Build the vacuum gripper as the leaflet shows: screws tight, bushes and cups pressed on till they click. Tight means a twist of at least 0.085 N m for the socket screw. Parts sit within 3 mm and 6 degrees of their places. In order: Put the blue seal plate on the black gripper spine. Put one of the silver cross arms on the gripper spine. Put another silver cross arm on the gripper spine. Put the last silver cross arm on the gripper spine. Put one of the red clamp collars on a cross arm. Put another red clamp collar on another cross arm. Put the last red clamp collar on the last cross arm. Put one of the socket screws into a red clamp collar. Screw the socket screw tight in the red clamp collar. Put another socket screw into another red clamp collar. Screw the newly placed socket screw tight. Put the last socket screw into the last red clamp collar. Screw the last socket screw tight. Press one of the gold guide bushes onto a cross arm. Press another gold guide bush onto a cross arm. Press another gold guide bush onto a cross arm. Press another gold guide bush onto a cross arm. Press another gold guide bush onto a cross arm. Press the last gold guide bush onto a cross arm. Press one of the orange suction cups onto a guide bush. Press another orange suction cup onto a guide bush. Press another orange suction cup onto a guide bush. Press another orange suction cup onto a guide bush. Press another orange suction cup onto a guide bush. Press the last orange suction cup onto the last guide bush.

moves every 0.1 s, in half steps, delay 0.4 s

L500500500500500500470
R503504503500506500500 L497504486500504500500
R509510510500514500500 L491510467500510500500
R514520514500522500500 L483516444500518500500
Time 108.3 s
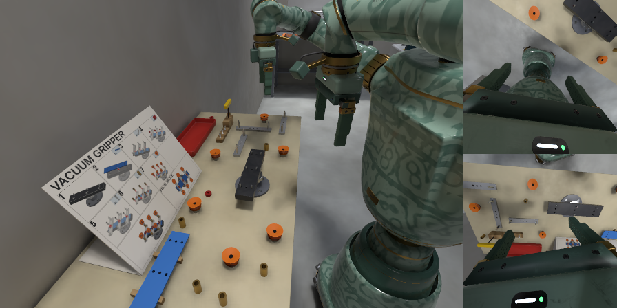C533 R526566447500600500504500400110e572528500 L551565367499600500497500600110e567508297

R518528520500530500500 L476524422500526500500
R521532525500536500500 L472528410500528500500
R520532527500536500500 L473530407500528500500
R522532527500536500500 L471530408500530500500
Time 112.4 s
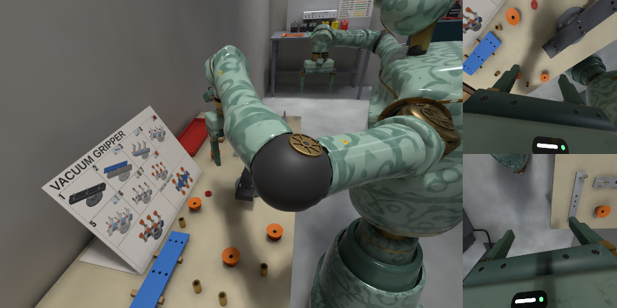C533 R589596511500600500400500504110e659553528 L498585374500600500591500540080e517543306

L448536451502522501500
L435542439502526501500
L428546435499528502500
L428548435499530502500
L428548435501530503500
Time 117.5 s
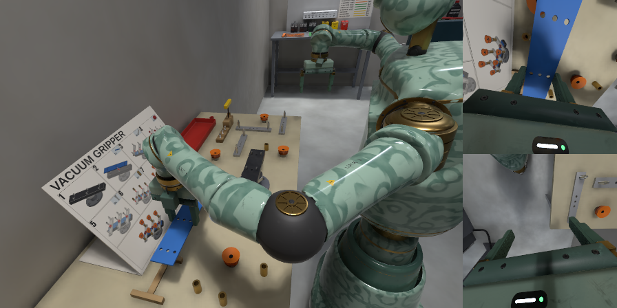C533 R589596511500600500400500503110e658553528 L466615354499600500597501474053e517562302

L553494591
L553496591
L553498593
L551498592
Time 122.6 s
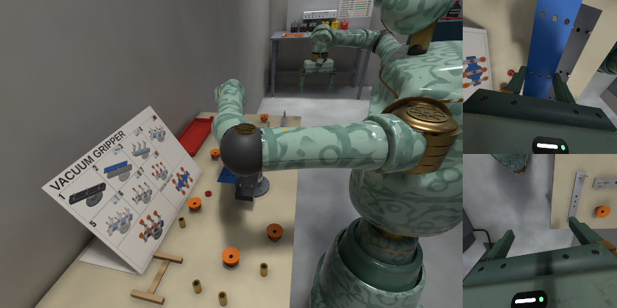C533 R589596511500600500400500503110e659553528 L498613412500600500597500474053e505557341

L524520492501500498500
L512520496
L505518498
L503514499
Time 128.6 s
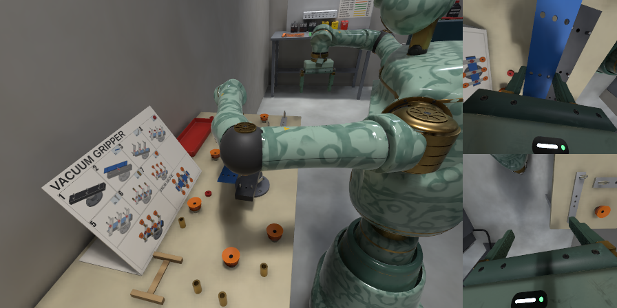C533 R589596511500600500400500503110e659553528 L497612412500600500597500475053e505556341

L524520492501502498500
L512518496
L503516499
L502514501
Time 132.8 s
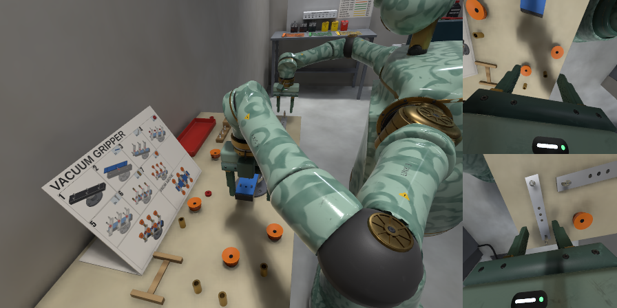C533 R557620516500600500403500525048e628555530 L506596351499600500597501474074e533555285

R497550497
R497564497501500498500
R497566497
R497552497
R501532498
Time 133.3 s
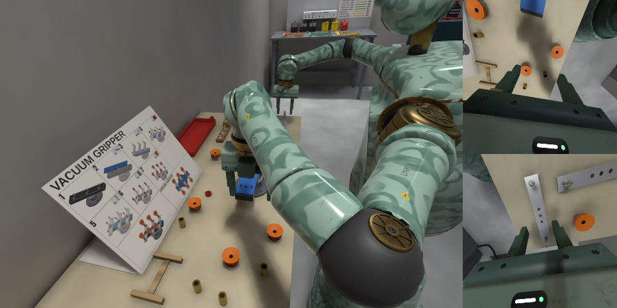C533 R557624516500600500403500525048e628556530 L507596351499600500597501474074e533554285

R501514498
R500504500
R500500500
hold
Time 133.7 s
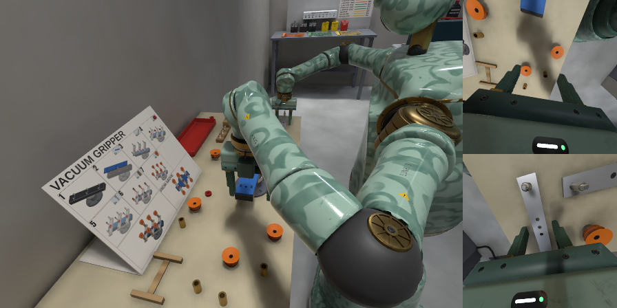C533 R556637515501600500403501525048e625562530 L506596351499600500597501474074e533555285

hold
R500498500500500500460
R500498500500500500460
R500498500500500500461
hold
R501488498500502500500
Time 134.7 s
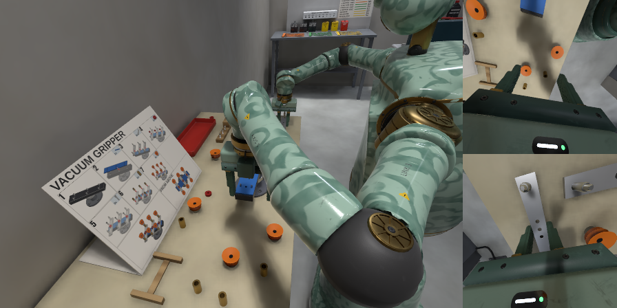C533 R556638515501600500403501525027e625563530 L506596351499600500597501474074e533555285

R476448455500536500500
R473458447500536500500
R469464441500538500500e456482488
R468470439499538502500
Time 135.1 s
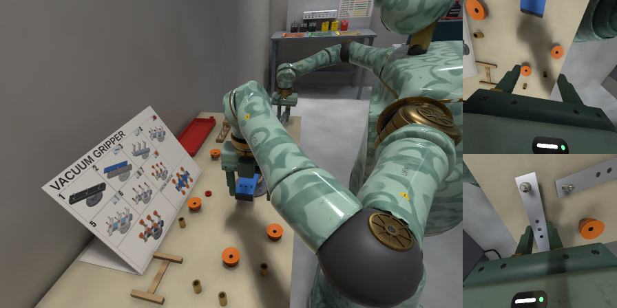C533 R555628513500600500407500538027e625559530 L507596351499600500597501474074e533555285

R468474437499538502500
R468480437499536502500
R466482436500536500500
R466484436498538499500
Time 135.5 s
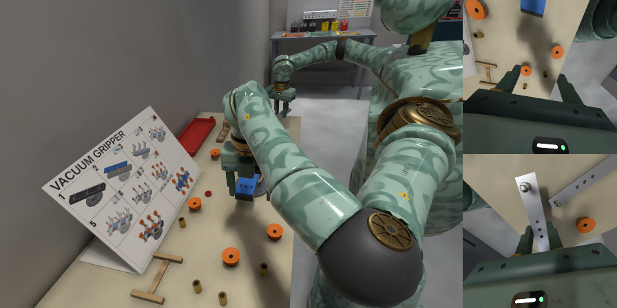C533 R549619502500600501422500563027e617555528 L506596351499600500597501474074e533554285

R467486434499538502500
R467490434499538502500
R466490436499536502500
R466492436499536502500
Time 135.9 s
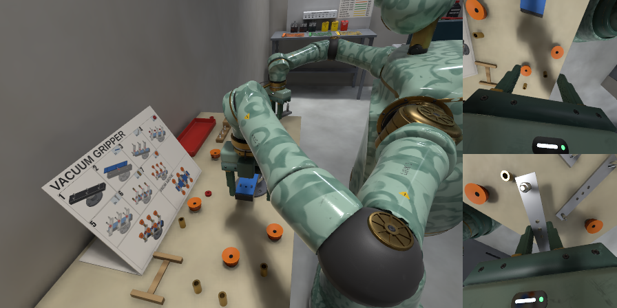C533 R542614488500600501443500582027e605554523 L506596351499600500597501474074e533554285

R467492434499538502500
R467494434500538500500
R466494436500536500500
R466496436499536502500
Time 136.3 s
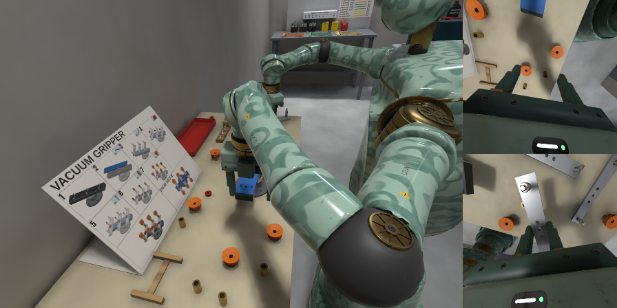C533 R535612473500600500470500595027e593555516 L506596351499600500597501474074e533554285

R467498434499536502500
R472498443499532502500
R479498458499524502500
R488498476499514502500
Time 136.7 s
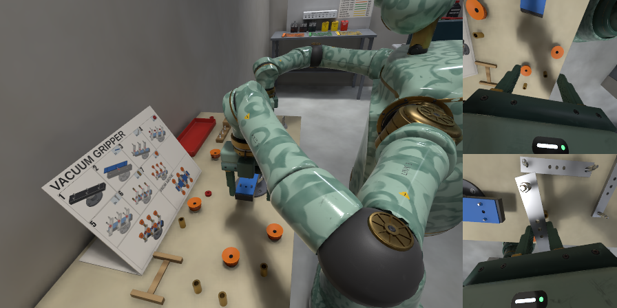C533 R527611458500600500499500600027e582556506 L506596351499600500597501474074e533554285

hold
R501498498
R500498500500500500500
R500498500
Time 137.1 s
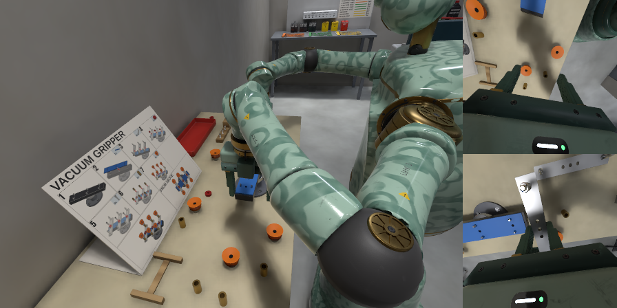C533 R521611446500600500523500597027e574558496 L506596351499600500597501474074e533554285

hold
hold
R498502482
R496506464
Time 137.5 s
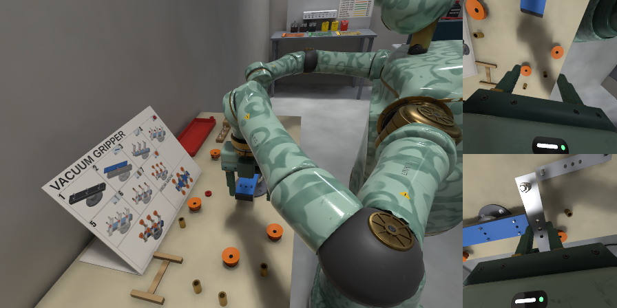C533 R520611445500600500525501597027e573558495 L506596351499600500597501474074e533554285

R494510455
R491514450
R492516454
R495518462
R498518478
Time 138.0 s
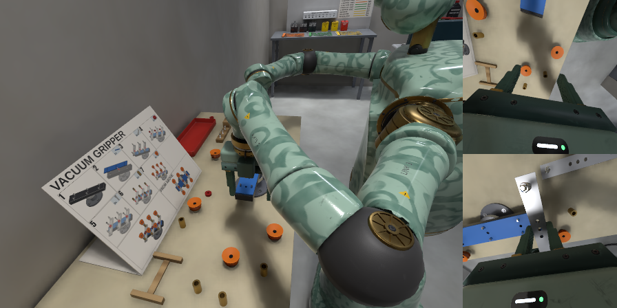C533 R519612441500600500525500597027e571559492 L506596351499600500597501474074e533554285

R500516494
R502512501
R502510501
R500506500
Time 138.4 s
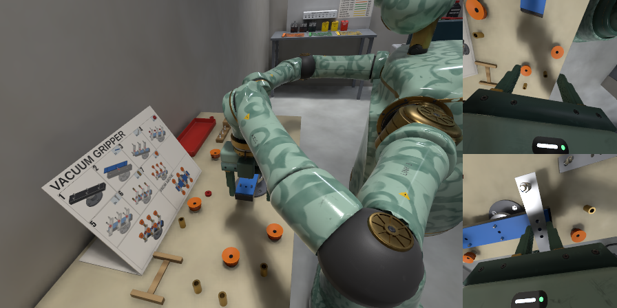C533 R518615431500600500525500597027e567561485 L506596351499600500597501474074e533554285

hold
hold
R503498499500502500521
hold
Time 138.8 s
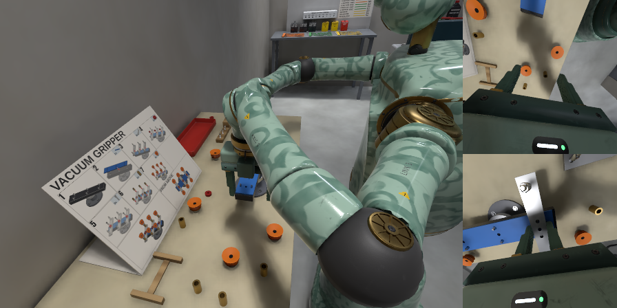C533 R517619430500600500525501597027e567563484 L506596351499600500597501474074e533554285

hold
hold
R499496502
R500480504
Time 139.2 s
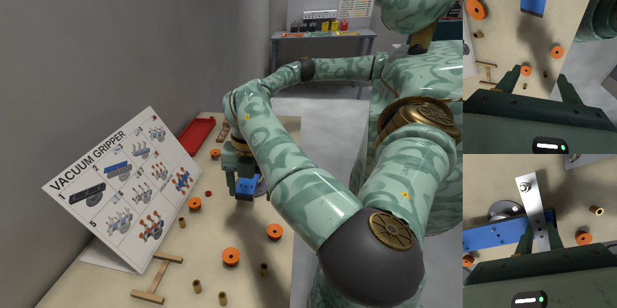C533 R517619430500600500526500597042e567563484 L506596351499600500597501474074e533554285

R502462511
R503460542
R504468574
R506482592
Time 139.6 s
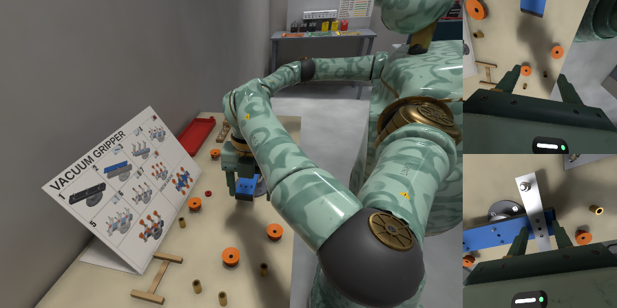C533 R517618430500600500526500597048e567563484 L506596351499600500597501474074e533554285

R506494598e537498561
R506502598e538504557
R504508598e536502548
R504510598e537502544
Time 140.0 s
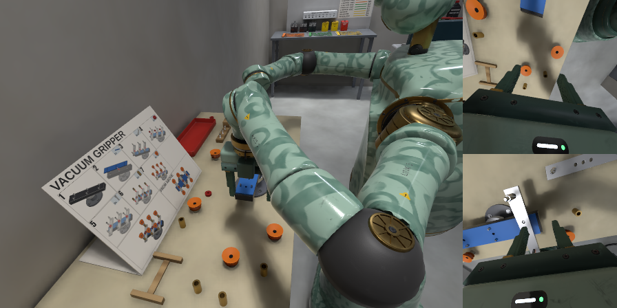C533 R518611442499600499526501597048e570558491 L506596351499600500597501474074e533554285

R506512598
R506514596
R505514596
R505516596
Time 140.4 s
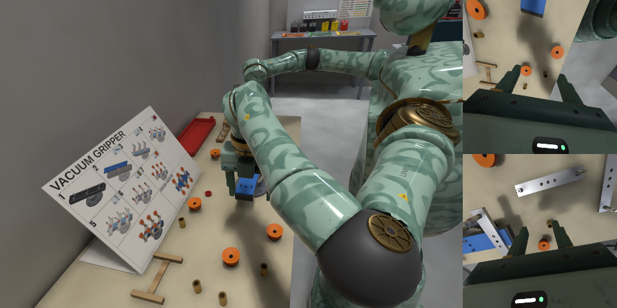C533 R518612464500600499526501597048e578558503 L506596351499600500597501474074e533555285

R505518596503498499500
R505518594
R505516589
R504512570
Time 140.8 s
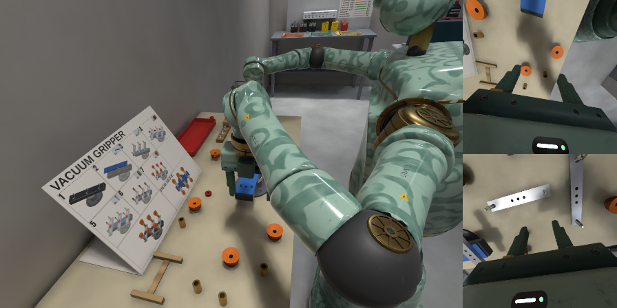C533 R519615486500600499526501597048e587559512 L506596351499600500597501474074e532555285

R502508546
R502504522
hold
hold
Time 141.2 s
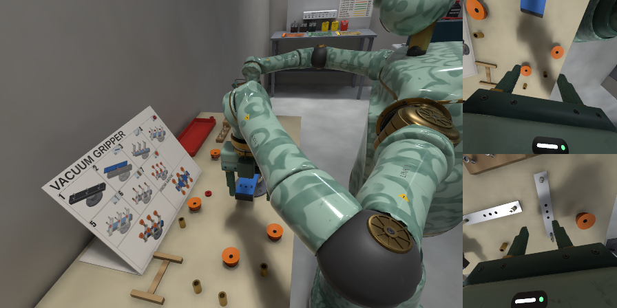C533 R520619506500600500525500597048e592560516 L506596351499600500597501474074e532555285

hold
R499524497
R498550495
R500564496
R500566496
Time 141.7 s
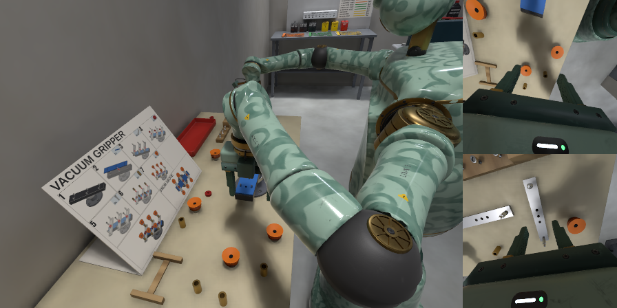C533 R520620510500600500525500597048e593560516 L506596351499600500597501474074e532555286

R501552496
R501532498499500502500
R500514500
hold
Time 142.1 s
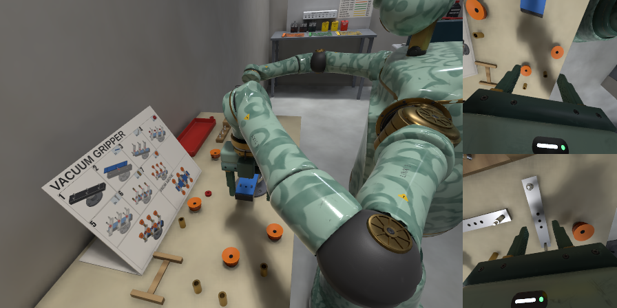C533 R520630510500600500525500597048e592565516 L506596351499600500597501474074e532555286

hold
R500498500500500500460
R500498500500500500460
R501500498500500500460
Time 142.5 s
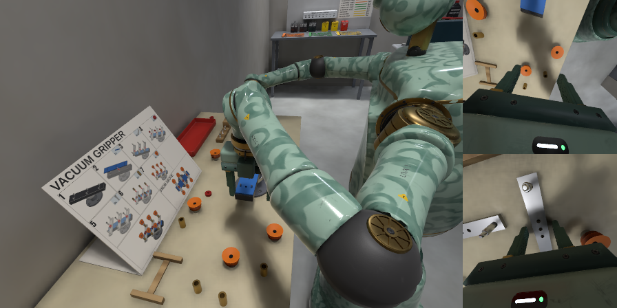C533 R520638509500600500525500597048e591570515 L506596351499600500597501474074e532555286

R503500499500500500490
R503496499500500500490
R500476500500502500490
R501448498500506500500
R503420486500512500500
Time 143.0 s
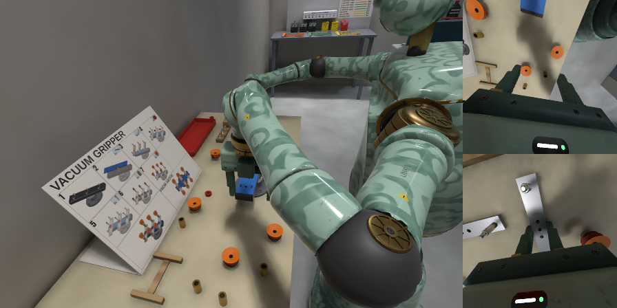C533 R520638509500600500525500597027e591570515 L506596351499600500597501474074e532555286

R506402472500516500500
R509402454500516500500
R511412438498516499500
R512426423498518499500
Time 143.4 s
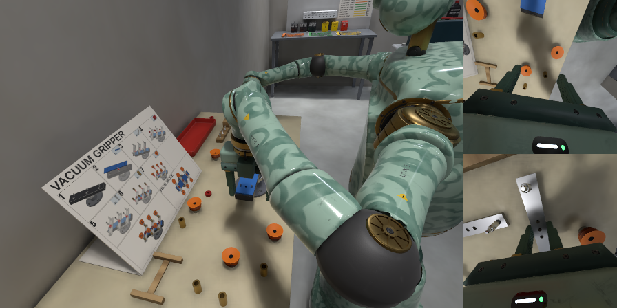C533 R520633509500600500527500596027e592567515 L506596351499600500597501474074e532555286

R513438409498518499500
R514452401500518500500
R515464403501516498500e477496481
R513478421499512497500e477500481
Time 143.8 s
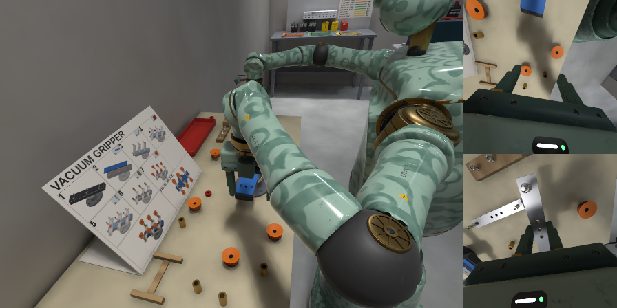C533 R521613500499600500539500592027e593557516 L506596351499600500597501474074e532555286

R510488446498510499500
R506494472
R502498490
hold
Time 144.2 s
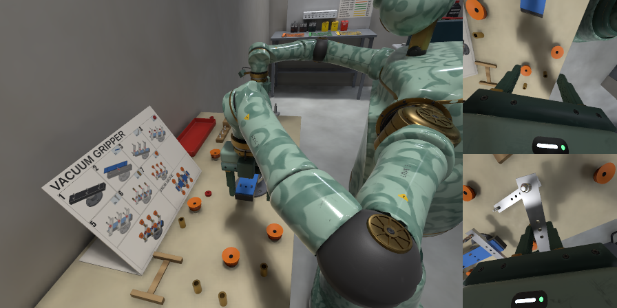C533 R524602479500600500551500586027e589553513 L506596351499600500597501474074e532555286

hold
hold
B502498506
B504495518
